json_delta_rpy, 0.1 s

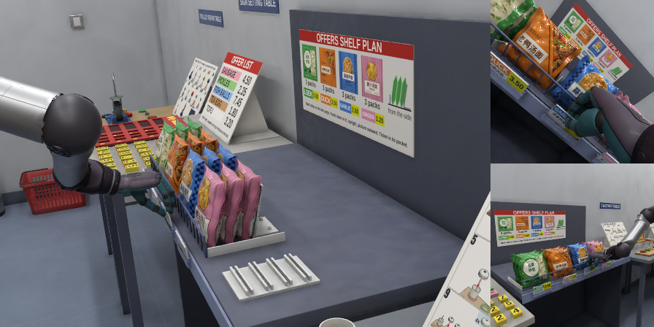R 537 190 23, 46 -2 -89, 88 12 45, 0, tips 14 39 125, 21 54 125, 3 52 125, -13 52 121, -27 50 109. Base. Camera 343 -1134 527, 28 91 -30, 95 -31 -8

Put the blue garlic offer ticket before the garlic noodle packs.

{"arm": {"position": {"x": 0.7, "y": -0.4, "z": -3.5}}}
